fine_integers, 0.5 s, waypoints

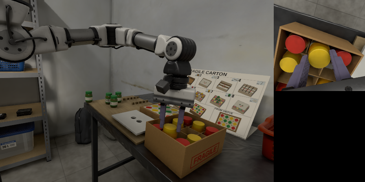R 619 -296 111, 0 0 -100, -52 86 0, 39. Base. Camera 300 -546 302, 58 79 -22, 81 -58 6
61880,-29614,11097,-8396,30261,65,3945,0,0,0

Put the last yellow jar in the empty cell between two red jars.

61888,-29612,10669,-8404,30261,51,2948,0,0,0
